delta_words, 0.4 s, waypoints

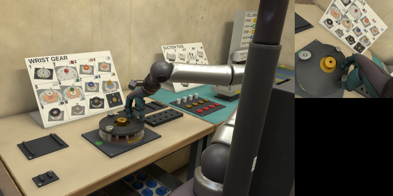R -30 412 916, 0 100 0, -66 0 75, 40, tips 9 16 125, 23 70 125, 6 70 126, -10 40 66, -22 39 59. Base. Camera 1338, 2 34 94, 100 -5 0

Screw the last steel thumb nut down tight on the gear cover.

R right 22 away 1 tipaway 0 close 8t506508499i500500500m500500500l500500499 B500500501
